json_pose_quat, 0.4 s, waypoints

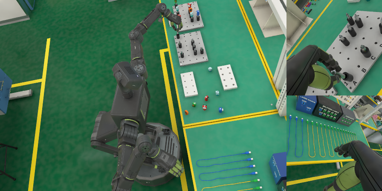R 316 -401 332, 0 0 -100, 94 -34 0, 96, tips 15 -12 123, 21 106 124, 4 106 125, -13 107 122, -28 104 102. L 221 744 110, 0 0 -100, -99 15 0, 5, tips 15 -36 124, 23 -54 125, 6 -57 125, -10 -42 59, -22 -40 54. Camera 519 -871 1750, -24 51 -83, 97 15 -19
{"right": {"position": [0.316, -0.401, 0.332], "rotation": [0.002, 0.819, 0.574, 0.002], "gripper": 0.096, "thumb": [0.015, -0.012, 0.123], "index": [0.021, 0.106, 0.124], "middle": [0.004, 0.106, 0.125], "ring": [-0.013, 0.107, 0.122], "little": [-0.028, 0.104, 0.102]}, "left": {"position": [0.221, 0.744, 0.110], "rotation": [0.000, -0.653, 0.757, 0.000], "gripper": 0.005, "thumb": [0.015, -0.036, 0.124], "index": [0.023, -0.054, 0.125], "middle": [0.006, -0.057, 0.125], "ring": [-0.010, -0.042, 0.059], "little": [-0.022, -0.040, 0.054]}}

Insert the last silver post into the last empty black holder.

{"right": {"rotation": [0.001, 0.819, 0.574, 0.002]}, "left": {"position": [0.222, 0.742, 0.106], "rotation": [0.000, -0.653, 0.757, 0.001], "gripper": 0.000, "thumb": [0.014, -0.041, 0.122], "index": [0.023, -0.053, 0.125], "middle": [0.006, -0.054, 0.124], "little": [-0.021, -0.040, 0.055]}}
